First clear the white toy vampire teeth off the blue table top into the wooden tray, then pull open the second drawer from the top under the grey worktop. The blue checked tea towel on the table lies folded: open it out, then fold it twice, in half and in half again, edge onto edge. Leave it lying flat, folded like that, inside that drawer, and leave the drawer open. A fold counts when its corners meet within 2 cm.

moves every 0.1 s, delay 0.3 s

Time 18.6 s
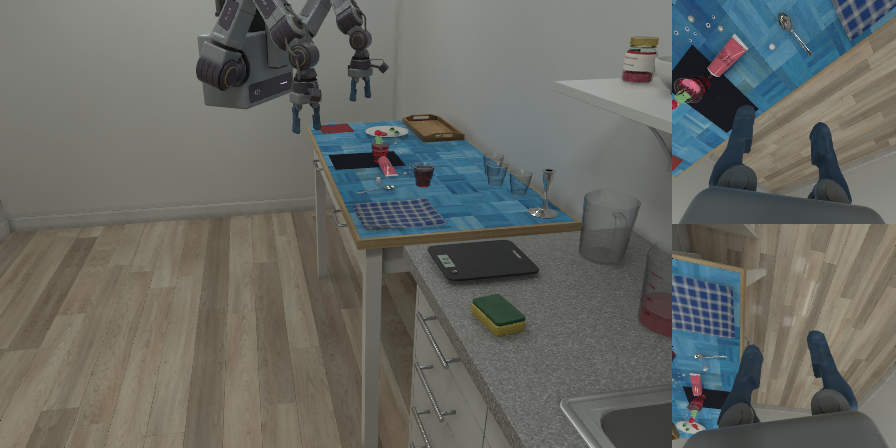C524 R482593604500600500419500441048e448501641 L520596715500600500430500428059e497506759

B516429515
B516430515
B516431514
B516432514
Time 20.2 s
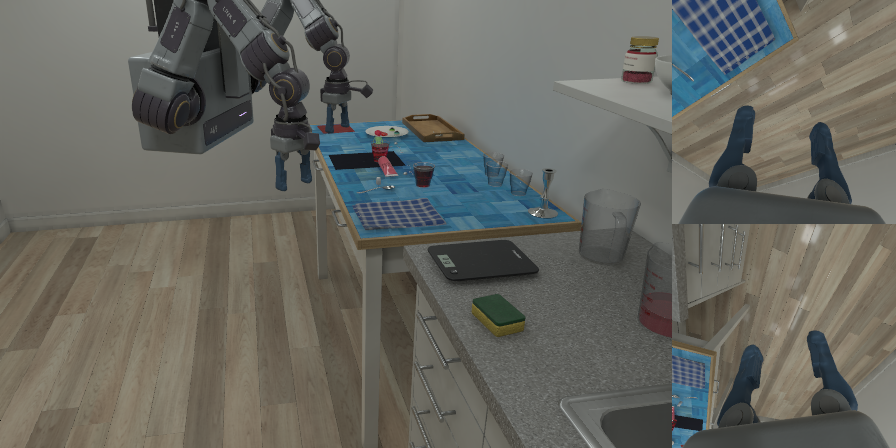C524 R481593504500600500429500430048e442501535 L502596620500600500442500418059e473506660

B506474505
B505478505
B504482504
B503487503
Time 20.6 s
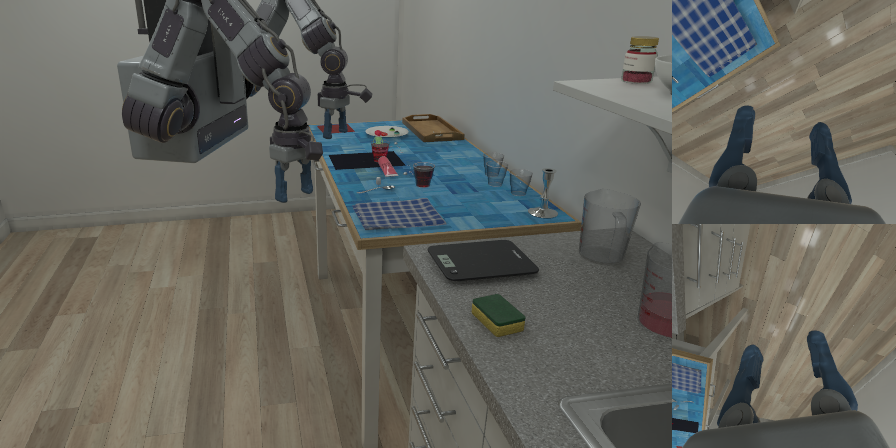C524 R482593491500600500430500428048e442501522 L501596607500600500444500417059e471506647

B502491502
hold
hold
hold
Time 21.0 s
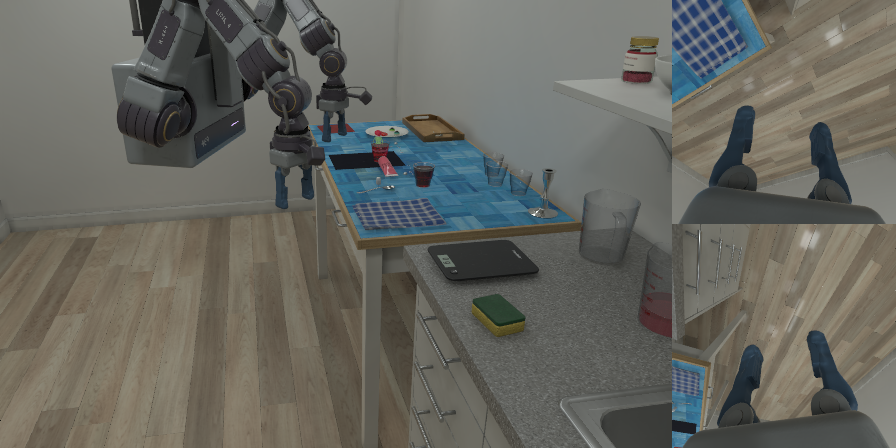C524 R483593485500600500431500428048e443501515 L501596602500600500445500417059e470506641

hold
hold
hold
R500503500 L500503500
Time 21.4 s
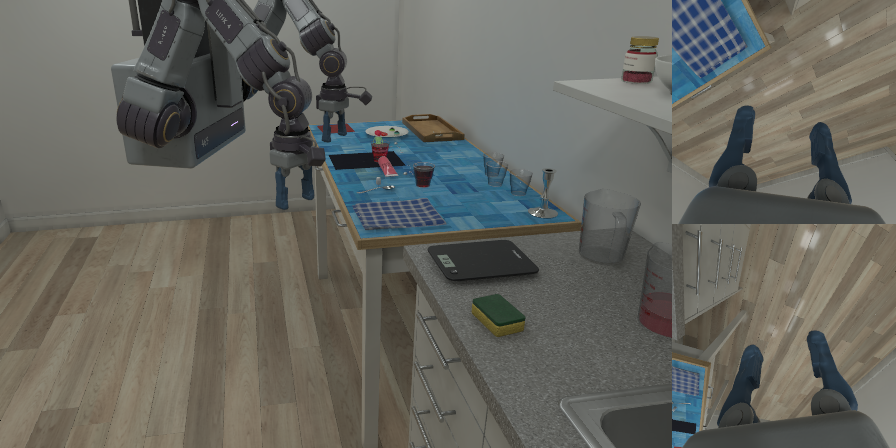C524 R483593485500600500431500427048e443501515 L501596602500600500445500417059e470506641

R500507500e500507500 L500507500e500507500
R500513500e500514500 L500513500e500514500
R500519500e499521500 L500519500e499521500
R500525500e500525500 L500525500e500525500
R500530500e502528499 L500530500e502528499
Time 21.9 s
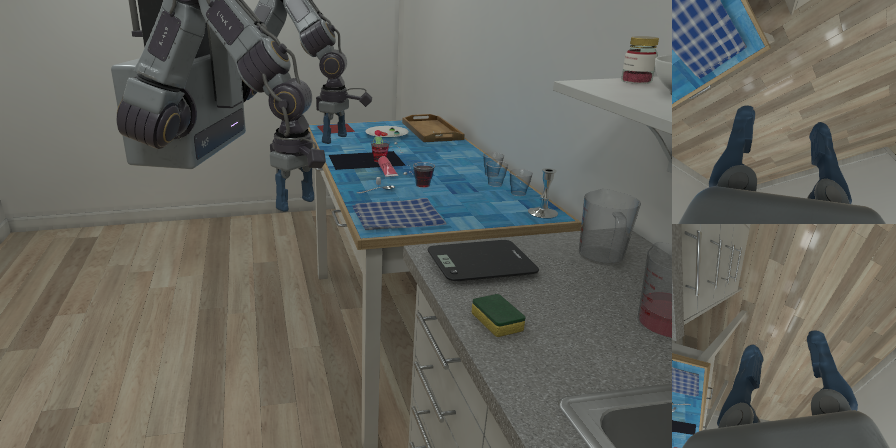C524 R483595485500600500431500427048e443502515 L501598602500600500445500417059e470508641

R500534500e504529499 L500534500e504529499
R500532500e503529499 L500532500e503528499
R500529500e501528500 L500529500e501528500
R500527500e499527500 L500527500e500527500
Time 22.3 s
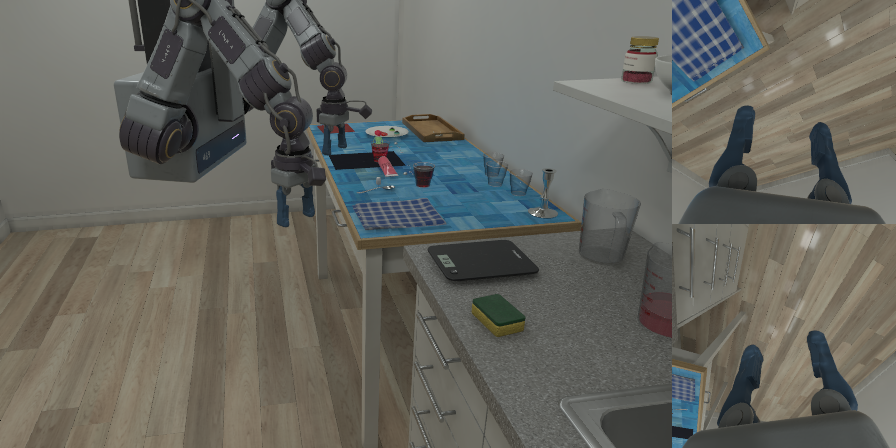C524 R483605485500600500431500427048e444511515 L501607602500600500445500417059e471516640

R500527500e500527500 L500527500e500527500
R500526500e500527500 L500526500e500527500
R500526500e499526500 L500526500e499526500
R500527500e500527500 L500527500e500527500
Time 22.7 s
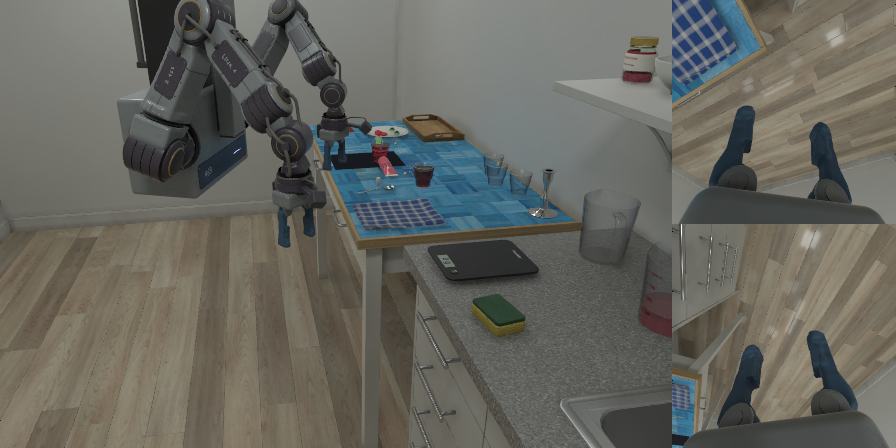C524 R483614485500600500431500427048e444520515 L501617602500600500445500417059e471526640

R500526500e499527500 L500527500e499527500
R500527500e500528500 L500528500e500528500
R500528500e500528500 L500528500e500528500
R500528500e500528500 L500527500e499528501
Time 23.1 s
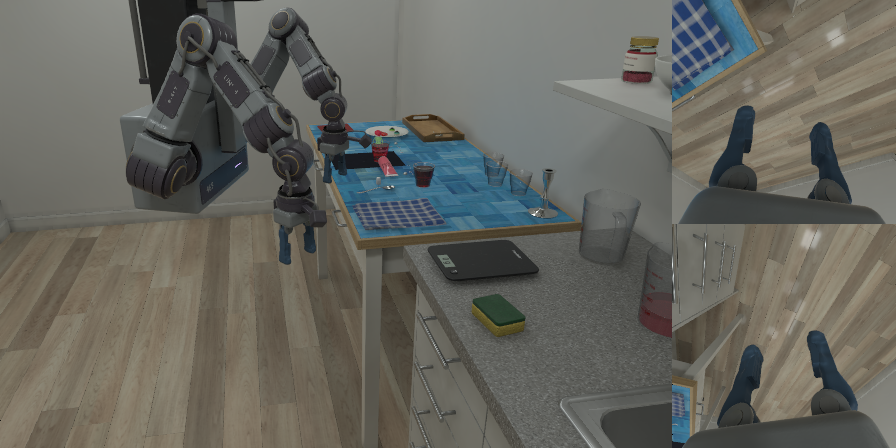C524 R483623485500600500431500427048e444529515 L501626602500600500445500417059e471534640

R500528500e500528500 L500527500e499528501
R500527500e500528500 L500527500e499528501
R500527500e499528500 L500527500e500528500
R500528500e500528500 L500528500e500528500
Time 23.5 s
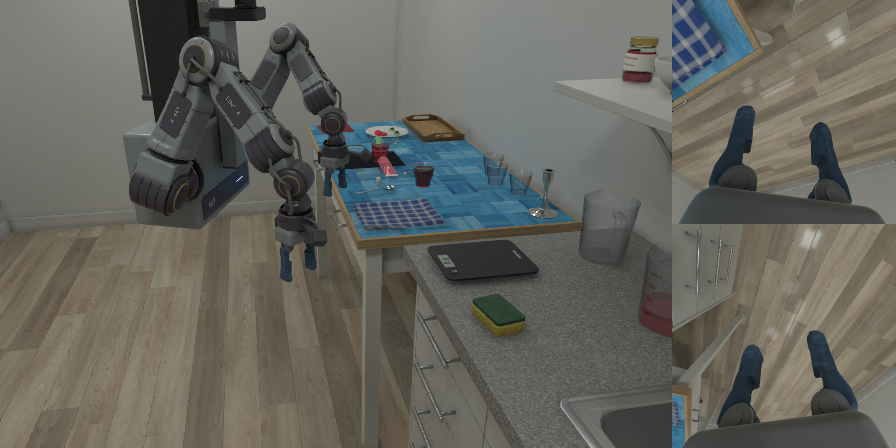C524 R483632485500600500431500427048e444538515 L501635602500600500445500417059e471544640

R500528500e500528500 L500528500e500528500
R500528500e500528500 L500528500e500528500
R500528500e500528500 L500528500e500528500
R500527500e500528500 L500527500e499528500
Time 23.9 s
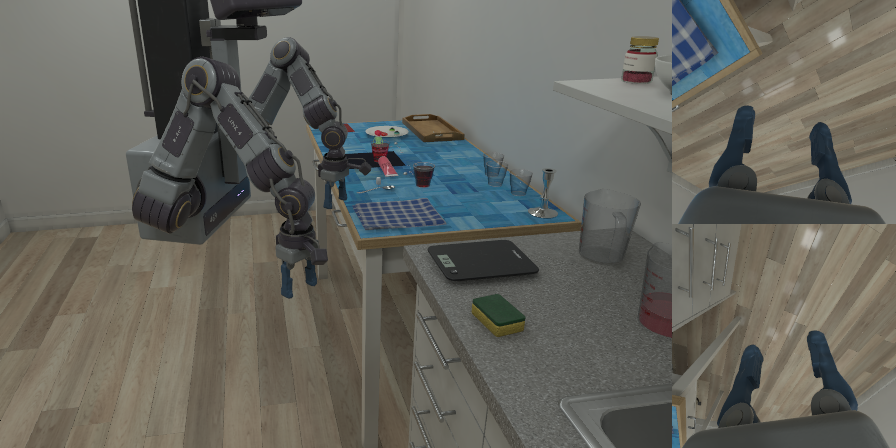C524 R483641485500600500431500427048e444547515 L501644602500600500445500417059e471553640

R500526500e499527501 L500526500e498527500
R500522500e496526501 L500522500e496526501
R500517500e496521501 L500517500e496521501
R500511500e497514501 L500511500e497514501
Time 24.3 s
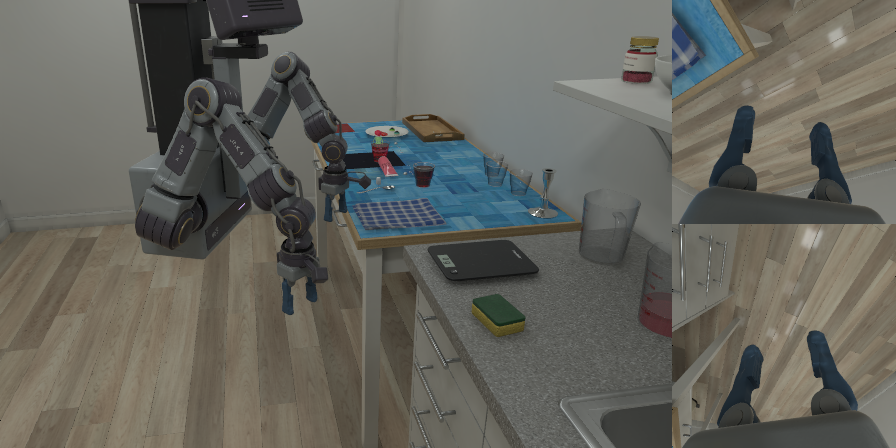C524 R483650485500600500431500427048e444556515 L501653602500600500445500417059e471562640

hold
hold
hold
hold
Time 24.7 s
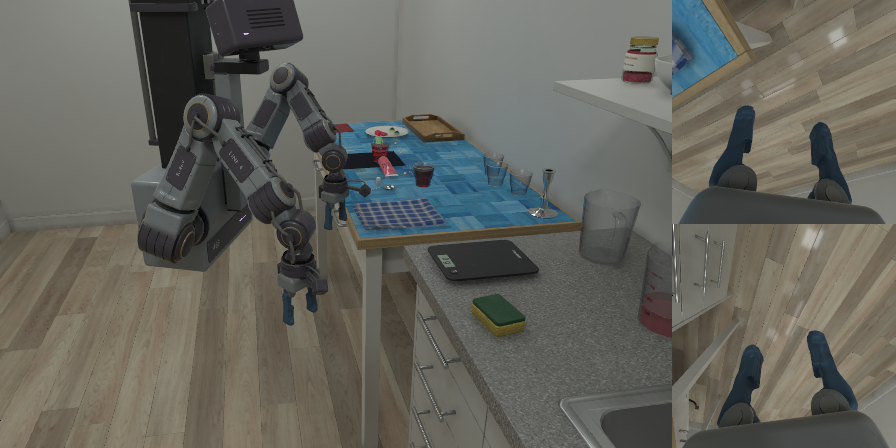C524 R483655485500600500431500427048e443562515 L501657602500600500445500417059e470567641

R509511504503503495500
R520523508506506489500
R532537513509509482500
R541545516511511477500
R545550518513513473500
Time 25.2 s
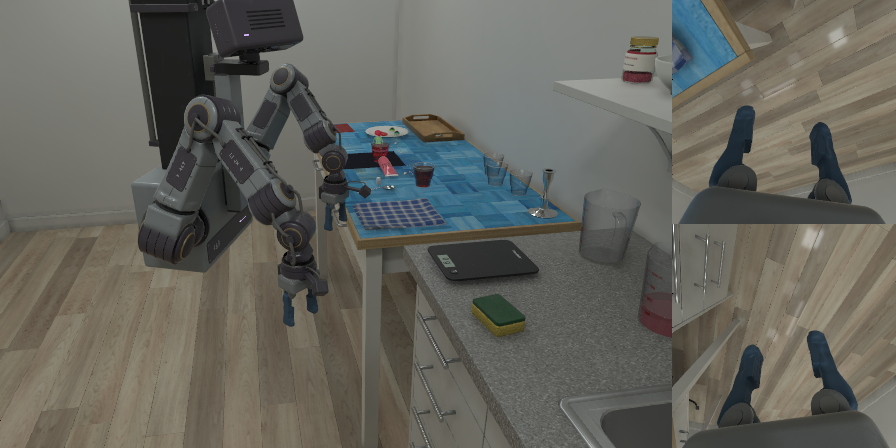C524 R484656486503600501430503429048e444563513 L501657602500600500445500417059e470568641

R547551519514514472500
R547551519514515471500
R548551519514515471500
R548551518514515471500
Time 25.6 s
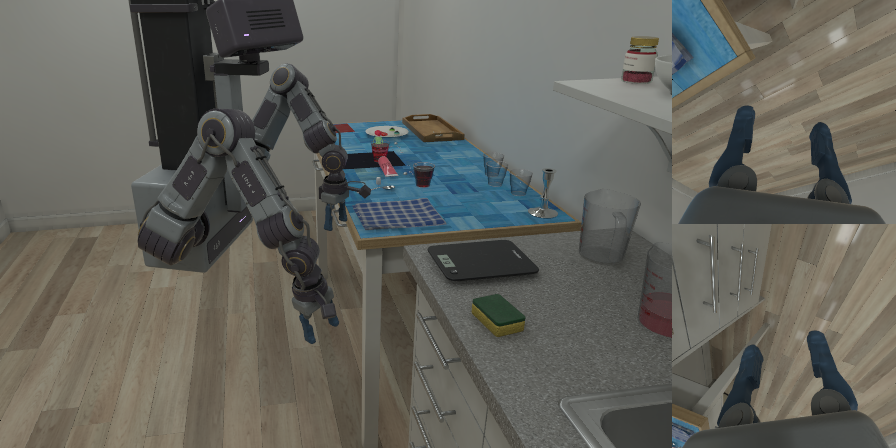C524 R498671491527596512426529439048e456570502 L501657602500600500445500417059e470568641

R547550518514515471500
R546550517514515471500
R545550517514515471500e526588483
R545551516514515472500
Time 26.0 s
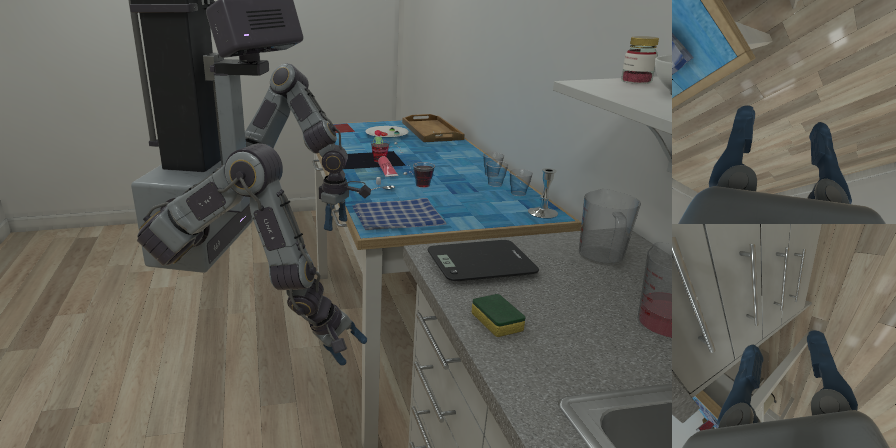C524 R514688498557580520431559458048e469589490 L501657602500600500445500417059e470568641

R543549516514515472500
R536543514512513476500
R527534511509511480500
R516521506506507487500
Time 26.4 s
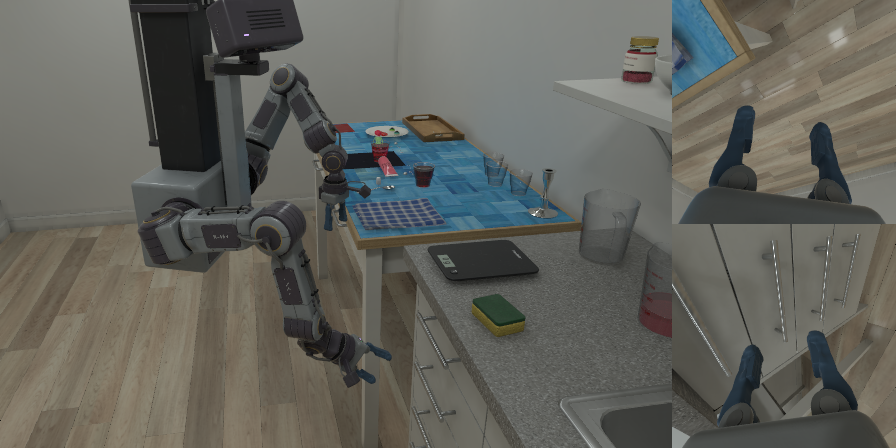C524 R529705504581555520448583480048e476619486 L501657602500600500445500417059e470567641

R508511503
hold
hold
hold
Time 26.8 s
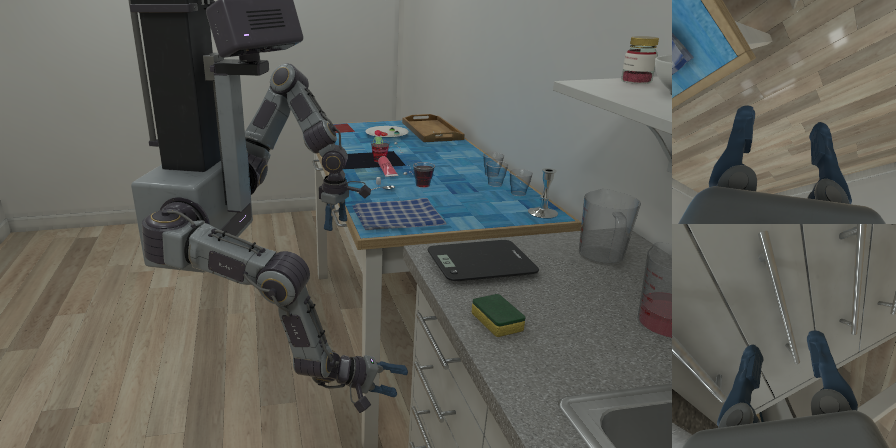C524 R538715507592536515465593494048e475637488 L501657602500600500445500417059e470567641

hold
hold
R509503501500500500497
R518507502500500500495
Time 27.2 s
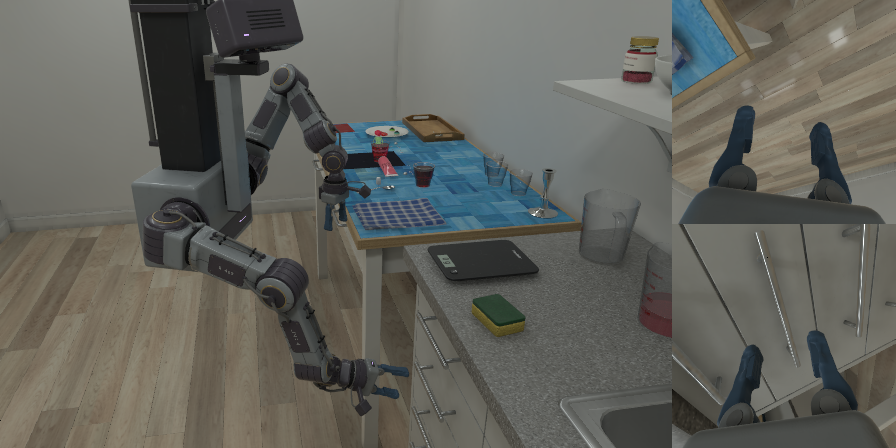C524 R538716507593534515466594495048e475638489 L501658602500600500445500417059e470568641

R528511503
R532514504
R532513504
R528512503
R524509503
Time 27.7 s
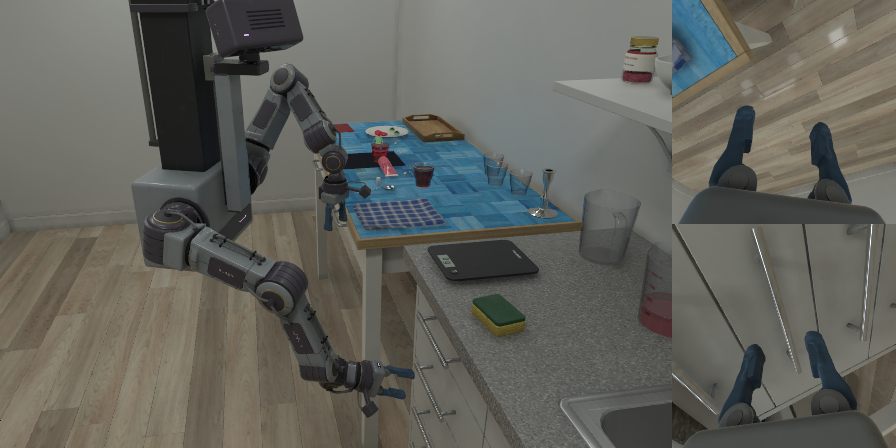C524 R545718508593534515467594495043e473644491 L501658602500600500445500417059e470568641

R520508502
R513505501
hold
hold
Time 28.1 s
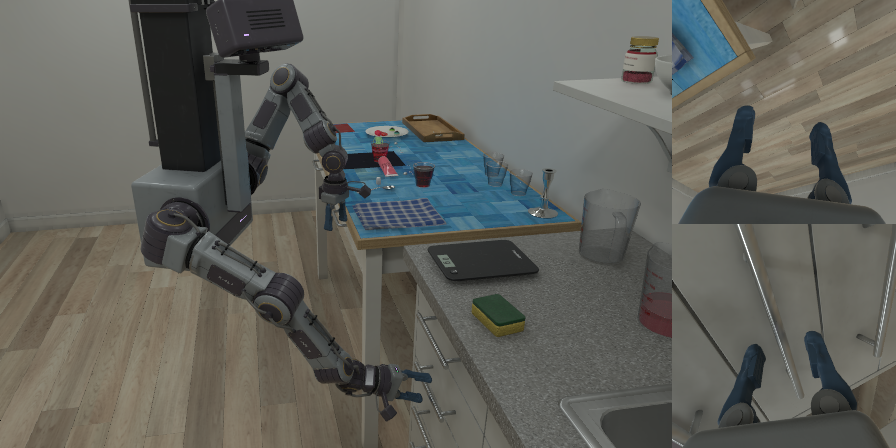C524 R554722510593534515467594495043e471653496 L501658602500600500445500417059e470567641

R501500500500500500460
R500500500500500500460
R500500501500500500460
R500500500500500500460
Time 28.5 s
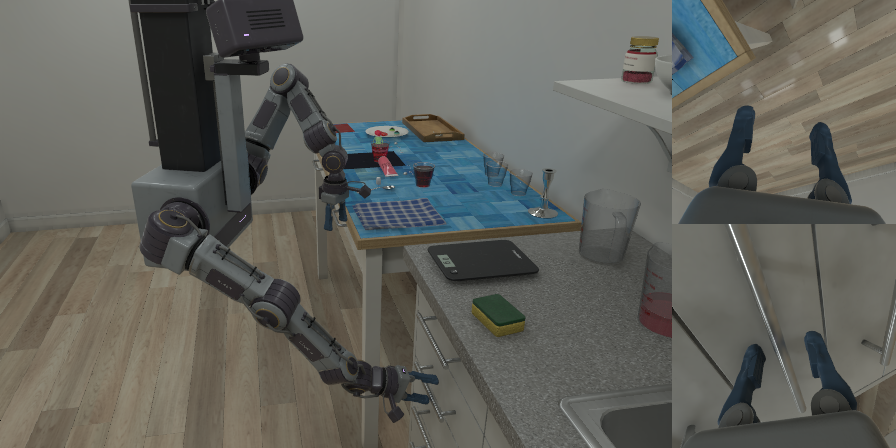C524 R556723510593534515466594495043e469655497 L501658602500600500445500417059e470568641

hold
hold
hold
hold
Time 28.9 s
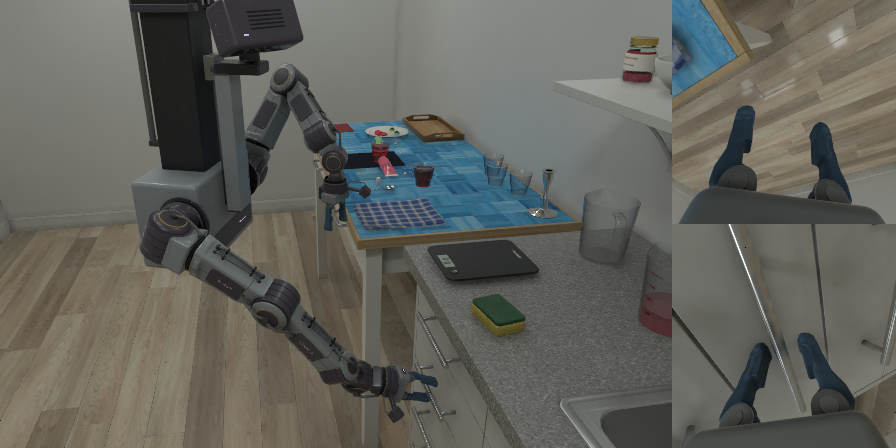C524 R556723510593534515466594495020e469655497 L501658602500600500445500417059e470568641

hold
hold
hold
hold
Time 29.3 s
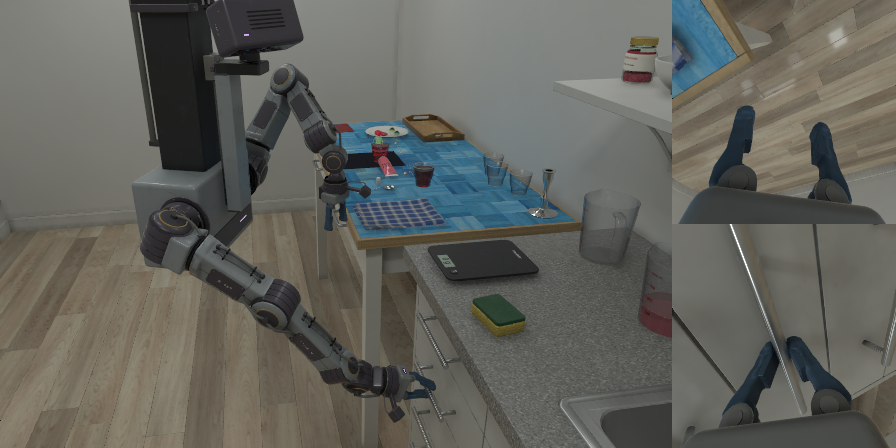C524 R557723510593534515466594495006e469655497 L501658602500600500445500417059e470568641

R494501499
R486501498
R473501497
R458501495
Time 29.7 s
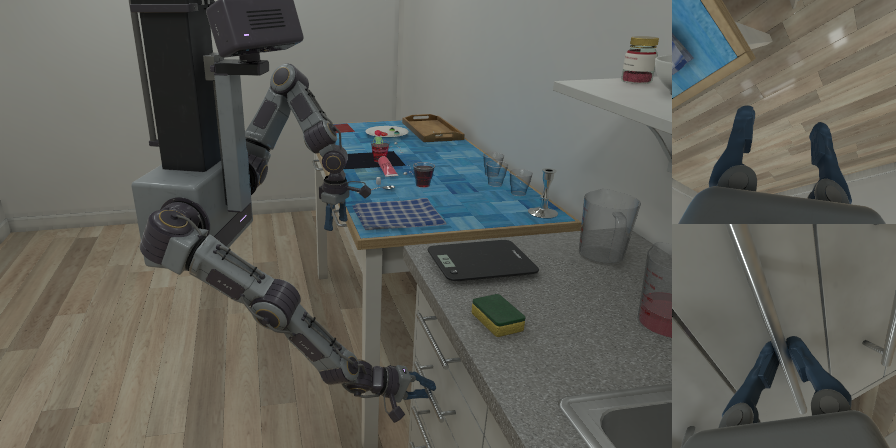C524 R557723510593534515466594495006e469655497 L501658602500600500445500417059e470568641

R445501493
R440501492
R439501492
R439501492
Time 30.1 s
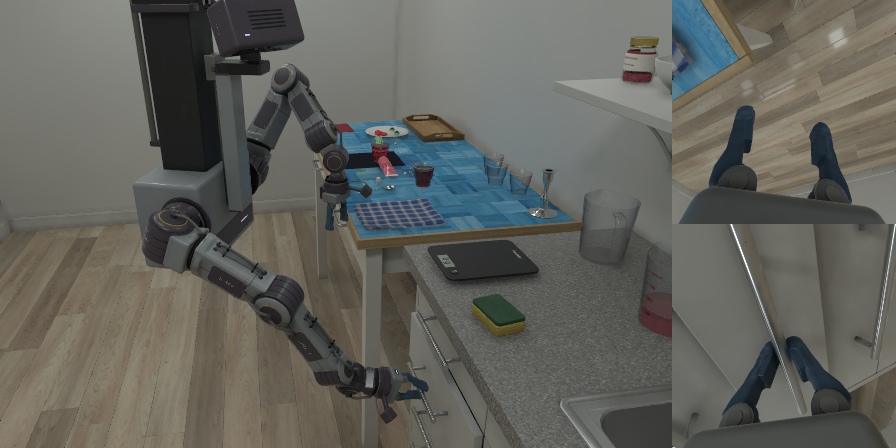C524 R548723508593534515467594495005e472648491 L501657602500600500445500417059e470568641

R439500492
R438500492
R445500493
R464500496
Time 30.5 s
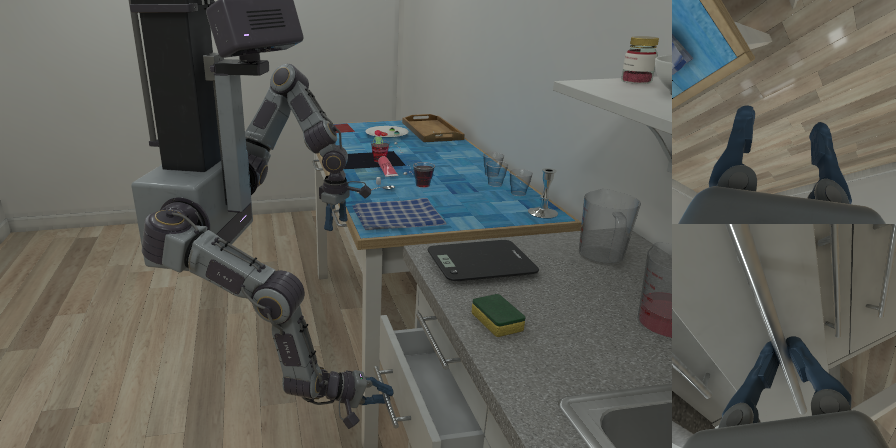C524 R526723505593534515467594494005e472646489 L501658602500600500445500417059e470568641

hold
hold
R500500501
hold
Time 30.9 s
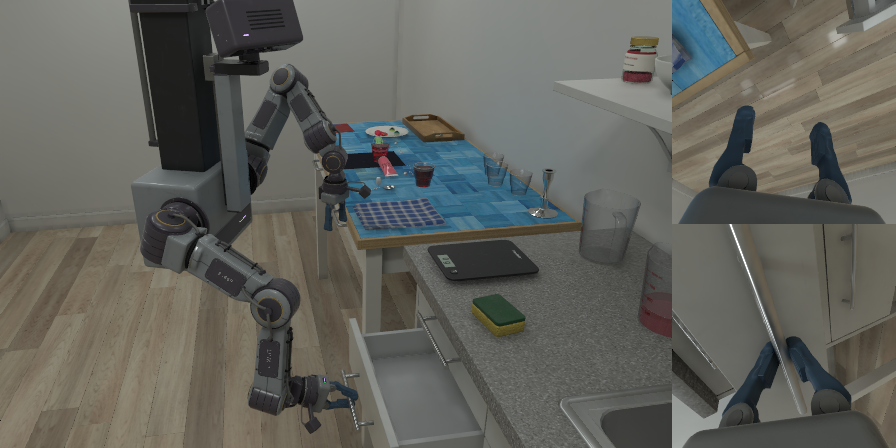C524 R509723502593534515466594494005e470651491 L500658602500600500445500417059e470567641

hold
hold
R500500501500500500530e499499495
hold
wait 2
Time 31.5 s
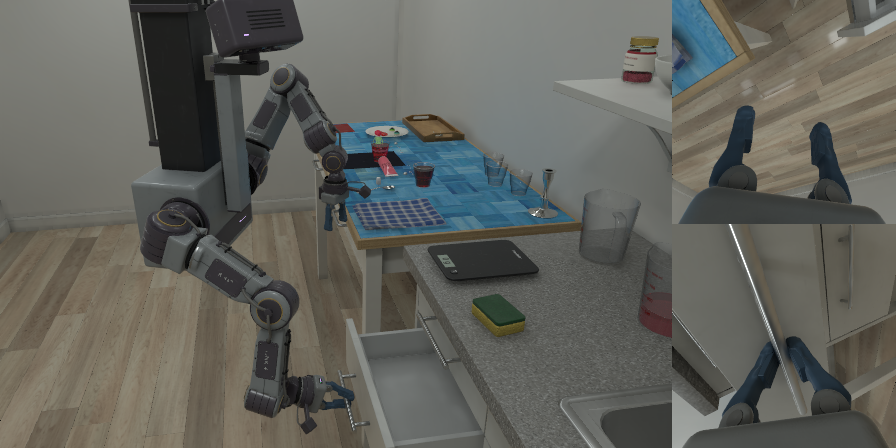C524 R509723502593534515466594495005e470651491 L501658602500600500445500417059e470567641

hold
hold
hold
hold
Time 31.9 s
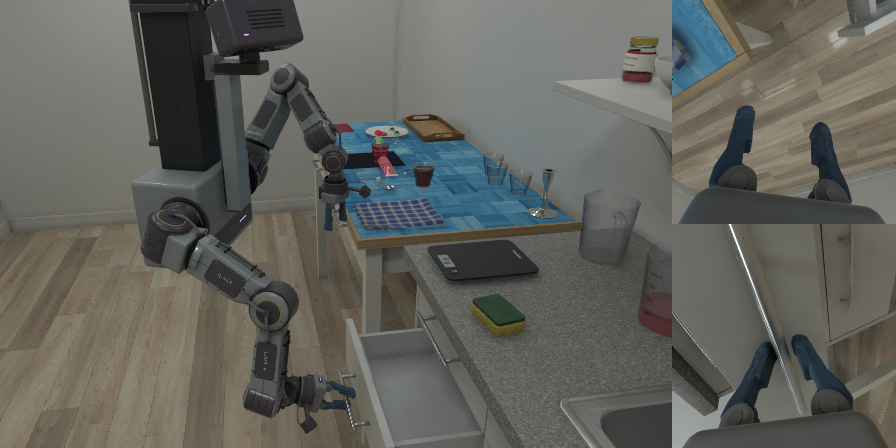C524 R509723502593534515466594495026e470651490 L501658602500600500445500417059e470567641

R490508501500501504504e490503480
R484508502e468508447
R488496498500500500500e455507432
R492485495e459504444
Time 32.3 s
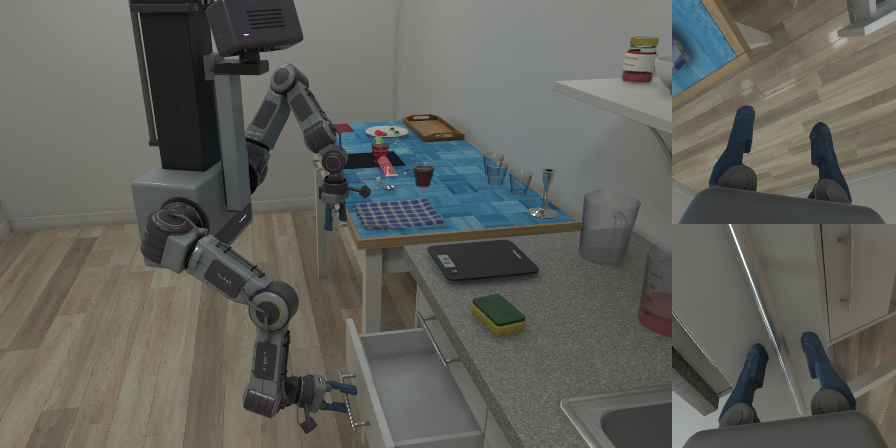C524 R509723502593534515466594495036e469651489 L501658602500600500445500417059e470567641

R492482493500498496504e470501464
R485486495e477501477
R482490497e481502483
R485494498
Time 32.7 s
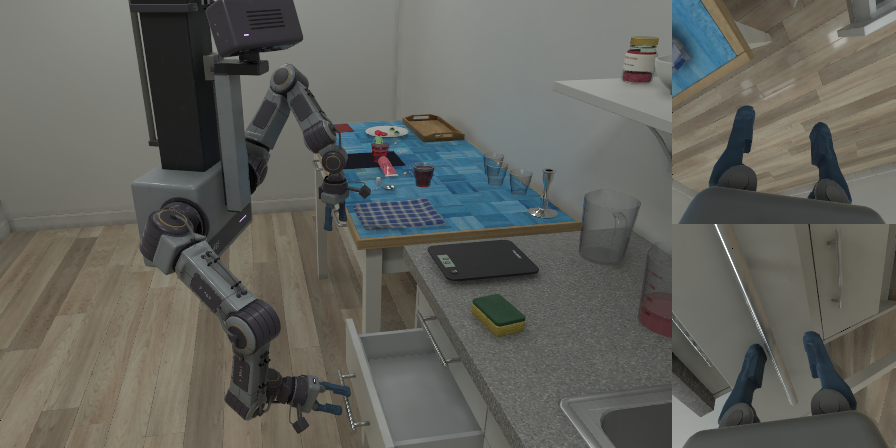C524 R504723502592536513464593495041e457653471 L500658602500600500445500417059e470568641

hold
hold
hold
hold
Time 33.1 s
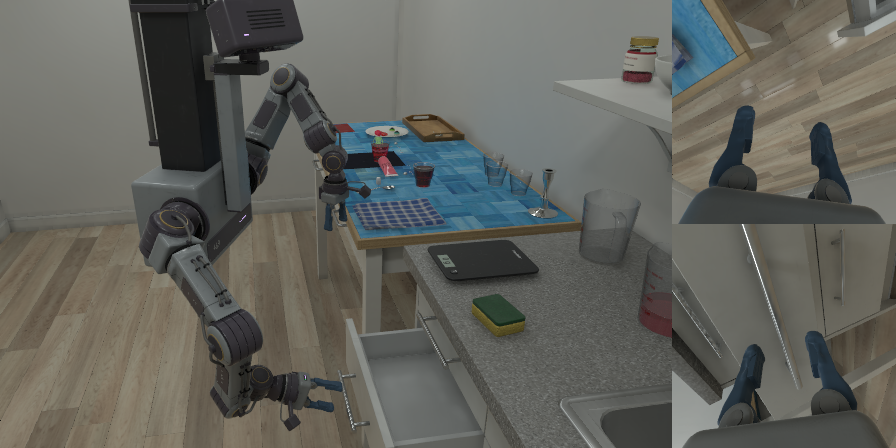C524 R500719501593535515465594494044e453653466 L500658602500600500445500417059e470568641

R509503501500500500496e499501500
R519507503500500500492e500502501
R526509504e502503504
R526509504
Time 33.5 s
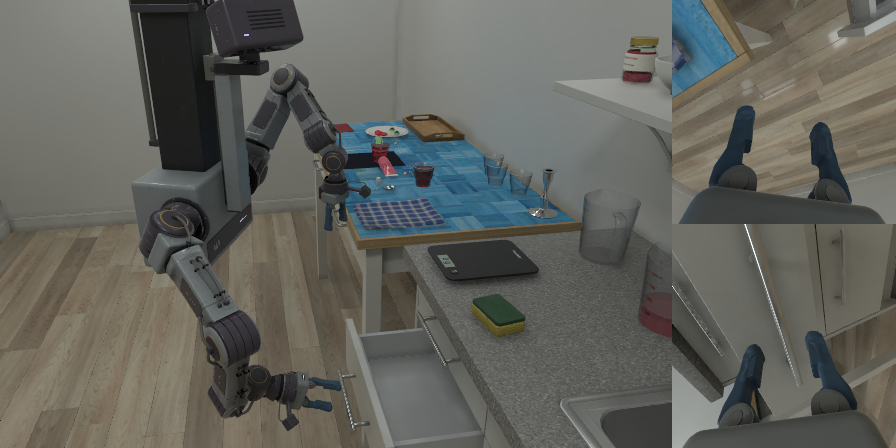C524 R500719501593535515466594494044e453654466 L501658602500600500445500417059e470568641

R518506503
R510503501
hold
R501501500500501500464
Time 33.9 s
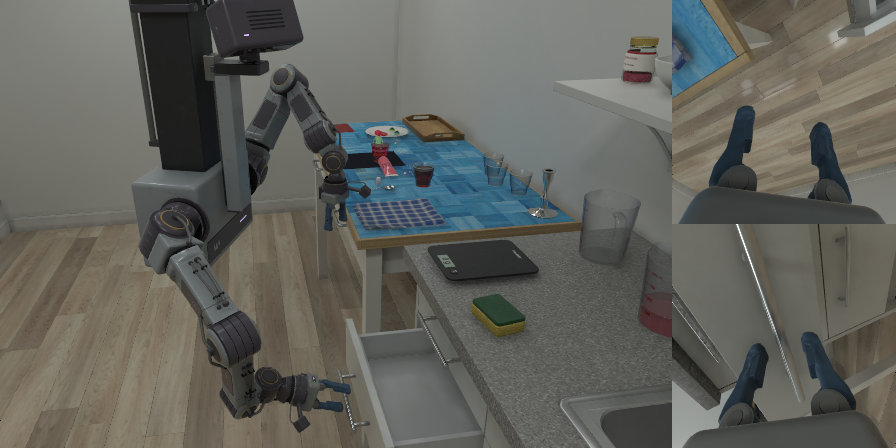C524 R507722502593534515466594495036e453655468 L501658602500600500445500417059e470568641

R500500500
hold
hold
hold
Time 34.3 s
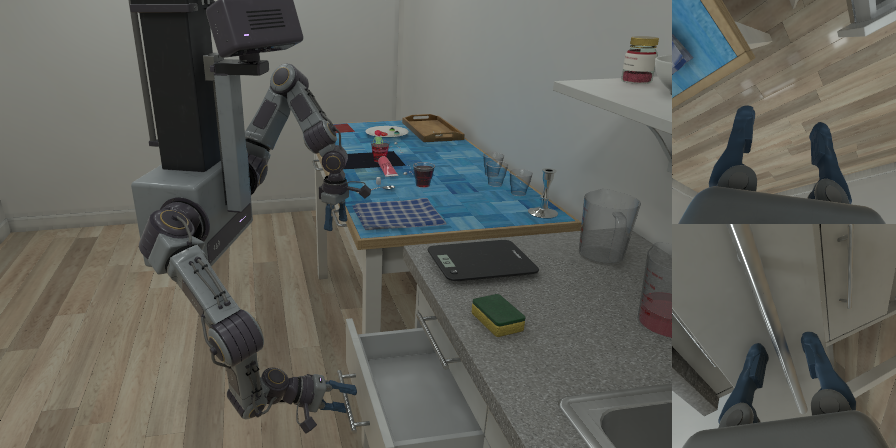C524 R509723502593534514466594495036e454655468 L501658602500600500445500417059e470568641

hold
hold
hold
hold
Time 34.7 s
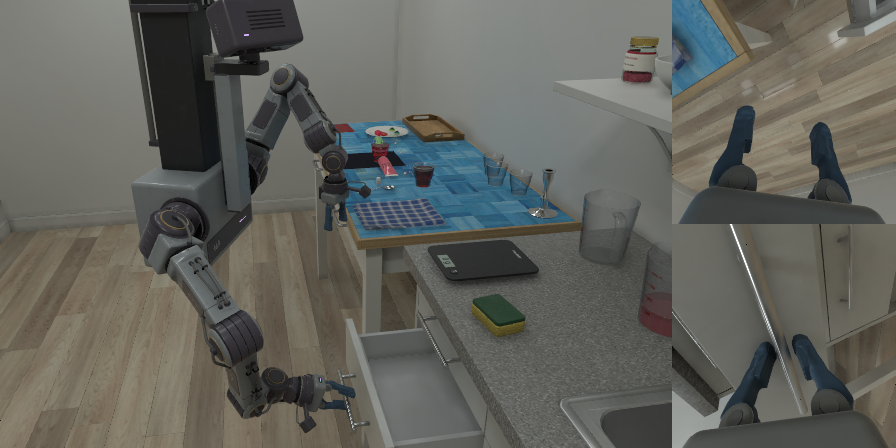C524 R509723502593534514466594495009e454655468 L501658602500600500445500417059e470568641

hold
R498500500
R491500499
R481500498e489504493
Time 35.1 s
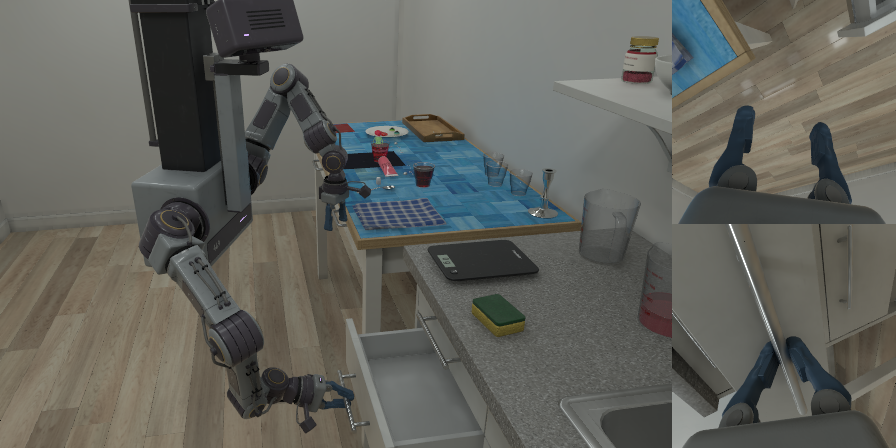C524 R509723502593534514466594495005e454655468 L501658602500600500445500417059e470568641

R466500496e478507488
R454500494e467510483
R447500493e460510482
R445500493e456510482
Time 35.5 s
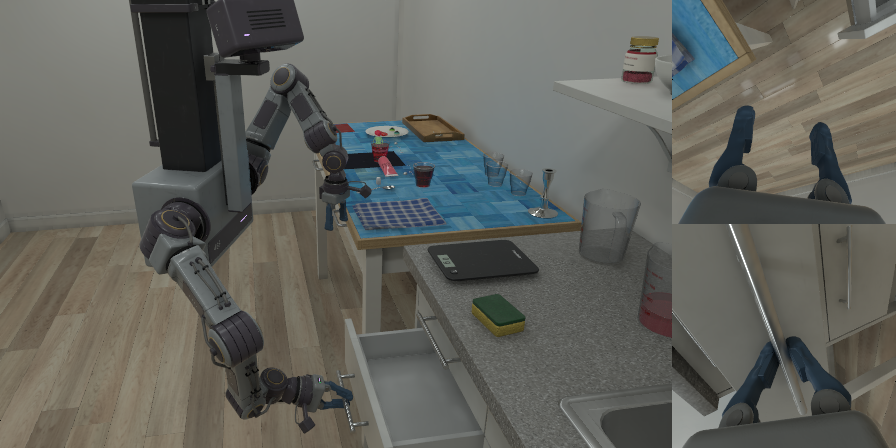C524 R506723502593534514466594494005e451656467 L501657602500600500445500417059e470568641

R444500493501500500500e455508484
R444500493e454507486
R443500493e451504488
R444500493e450502490
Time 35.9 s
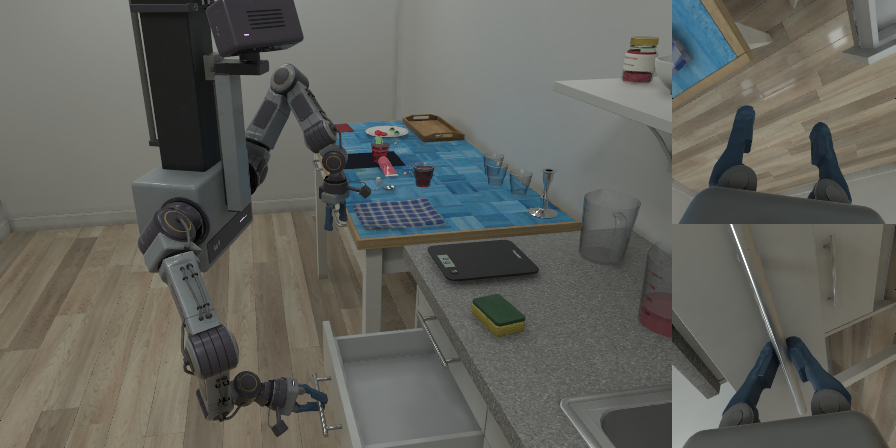C524 R490723499593534514466594494005e437660461 L501657602500600500445500417059e470568641

R449500494e454499492
R458500495e462498494
R472500497e475498496
hold
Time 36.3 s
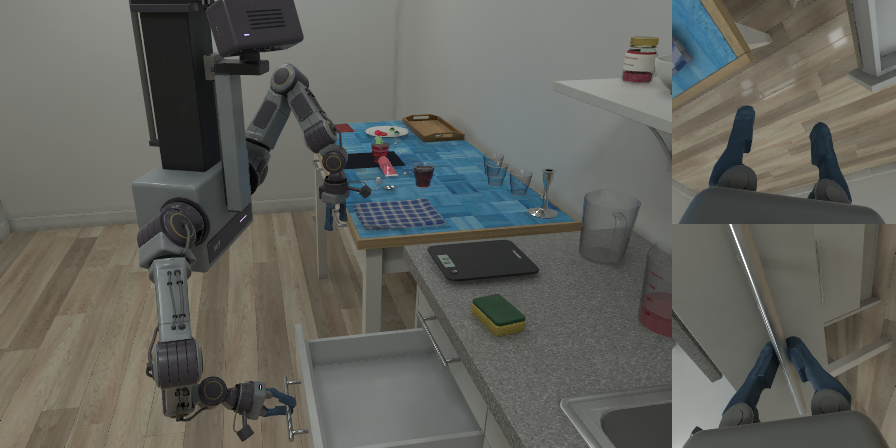C524 R472723496593534514466594494005e422661457 L501657602500600500445500417059e470567641

hold
hold
R499500501500500501500
hold
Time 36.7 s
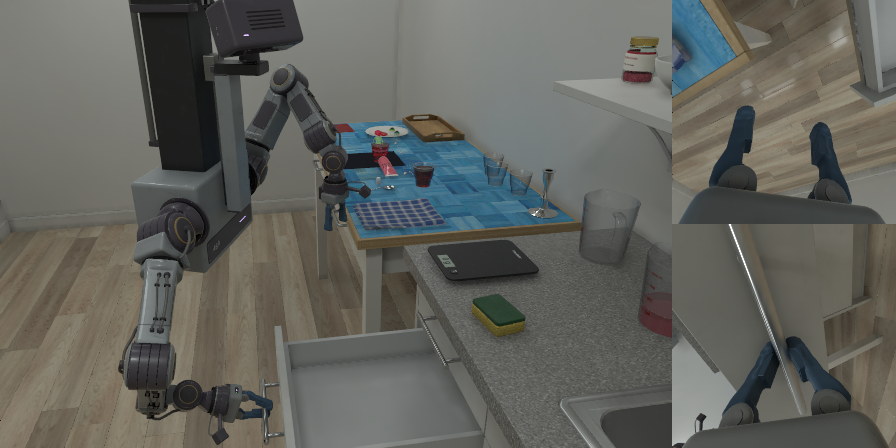C524 R463723495593534515466594495005e415661456 L501658602500600500445500417059e470568641

hold
hold
R499500501500500500530
hold
hold
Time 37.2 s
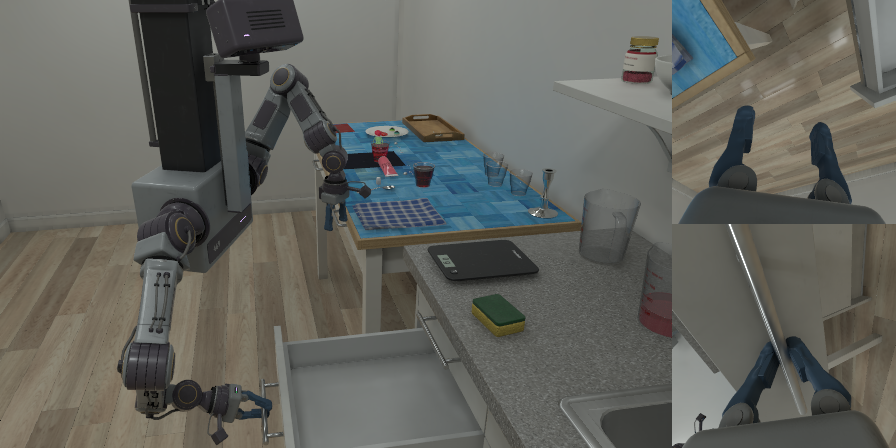C524 R463723495593535514466594495005e415661456 L501658602500600500445500417059e470568641

hold
R500500500
hold
hold
hold
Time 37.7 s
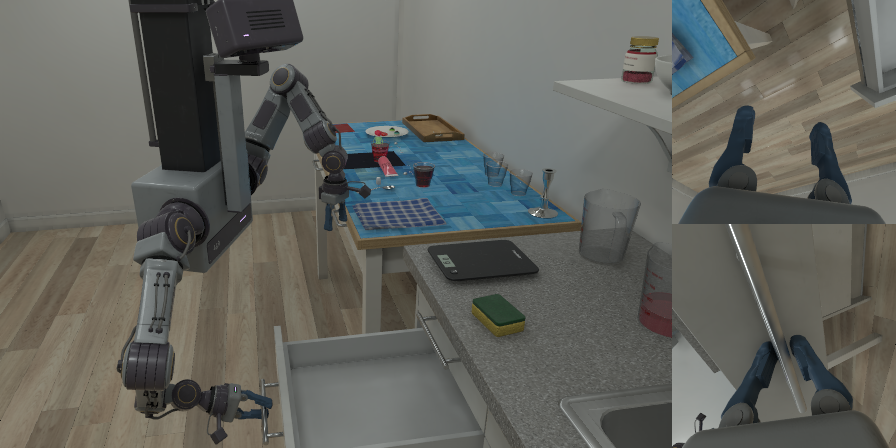C524 R462723495593534515466594495022e415661456 L501658602500600500445500417059e470568641

R494498499500500500504
R485494498
R476491497500500500508
R472490496
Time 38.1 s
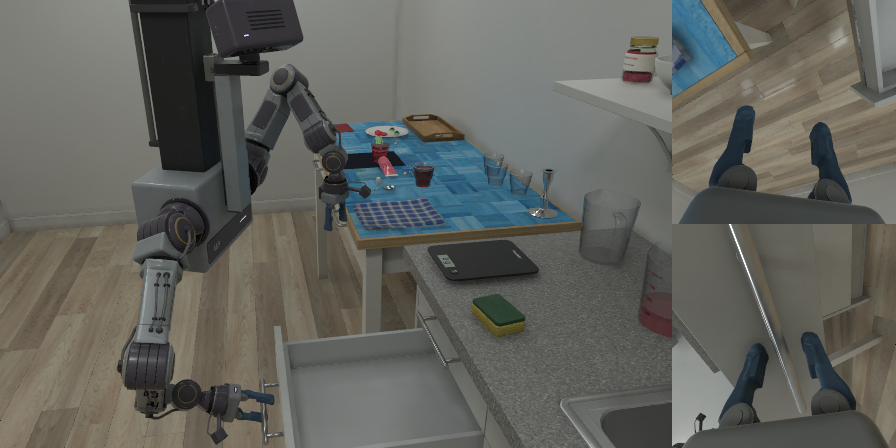C524 R463723495593534515466594495036e415661456 L501658602500600500445500417059e470568641

R477492496
R486495498
hold
hold
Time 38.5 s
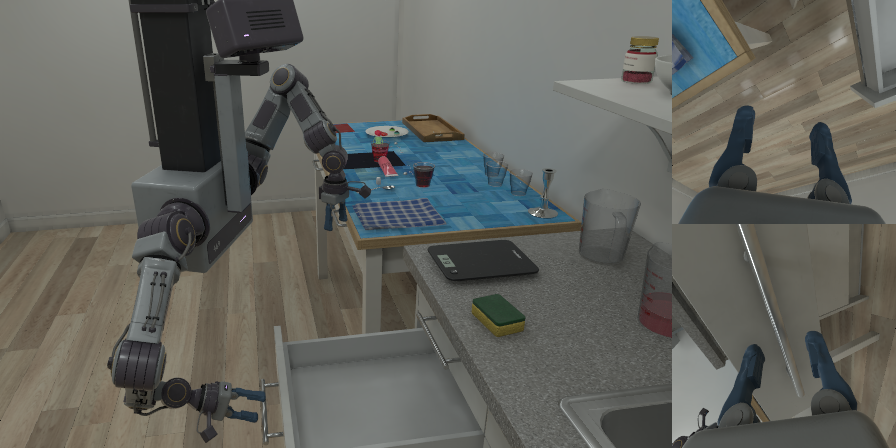C524 R455720494593535514466594494044e409658455 L501658602500600500445500417059e470568641

hold
hold
R500499500 L500499500
R500496500e497494500 L500496500e501496500
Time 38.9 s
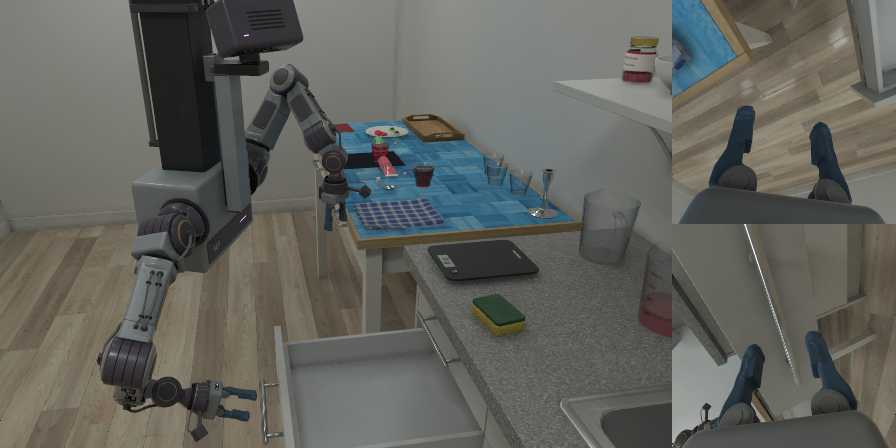C524 R453719494593534514466594494044e407657454 L501658602500600500445500417059e470568641

R500492500e497490500 L500492500e501491500
R500487500e498485500 L500487500e501486500
R500482500e499481500 L500482500e501481500
R500476500e500476500 L500477500e500477500
R500472500e500472499 L500472500e499473500
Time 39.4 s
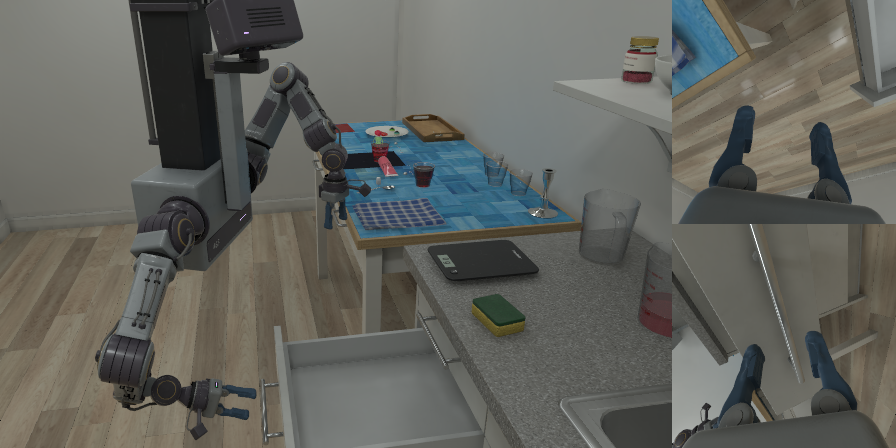C524 R453717494593534515466594495044e406655454 L501655602500600500445500417059e470565641

R500468499e500469498 L500468500e497471501
R500466499e500468497 L500466500e496470501
R500468500e500469498 L500469500e498471500
R500471500e500471499 L500471500e499472500
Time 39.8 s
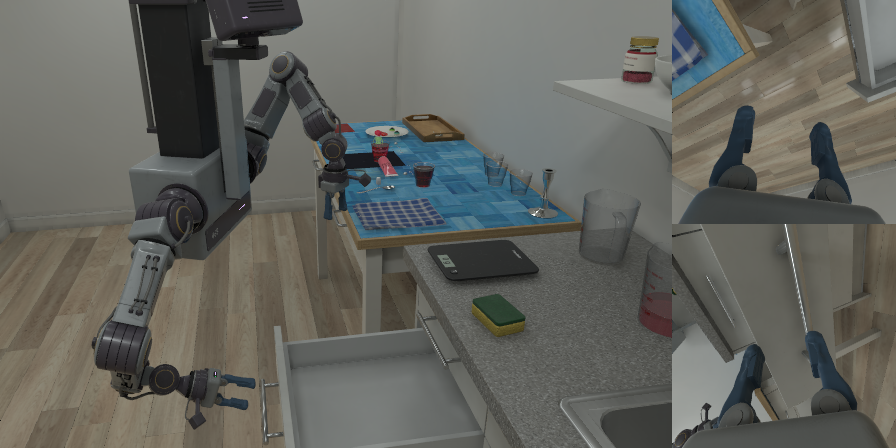C524 R453708494593535514466594494044e406646454 L501647602500600500445500417059e470557641

R500473500e500473500 L500473500e500473500
R500473500e500473500 L500472500e500473500
R500472500e500472500 L500472500e500472500
R500473500e500472500 L500473500e501472500
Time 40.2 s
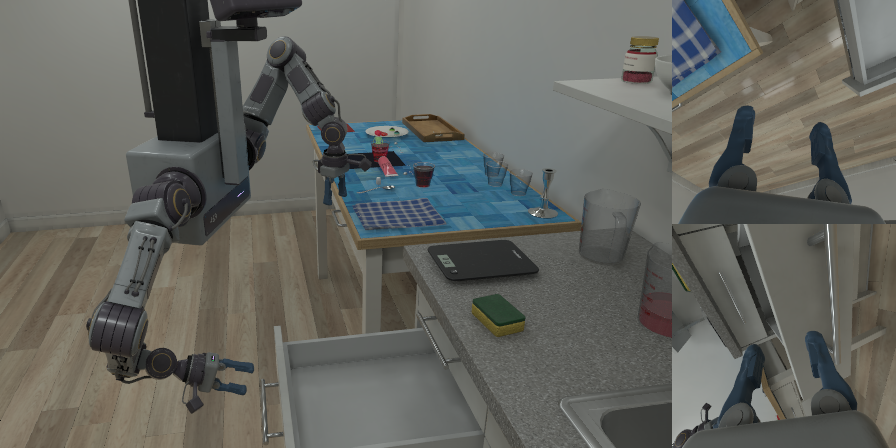C524 R453698494593535515466594494044e406637454 L501637602500600500445500417059e469548641

R500472500e500472500 L500472500e500472500
R500473500e500473500 L500473500e500473500
R500473500e500473500 L500473500e500473500
R500472500e500472500 L500473500e500473500
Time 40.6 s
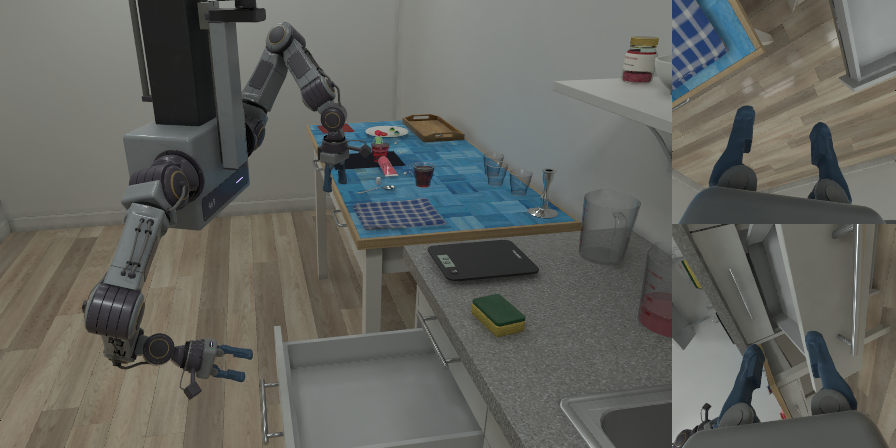C524 R453689494593535515466594495044e406627454 L501628602500600500445500417059e469539641

R500473500e500472500 L500473500e500473500
R500474500e500473500 L500474500e501473500
R500473500e500473500 L500473500e500473500
R500473500e500473500 L500473500e500473500
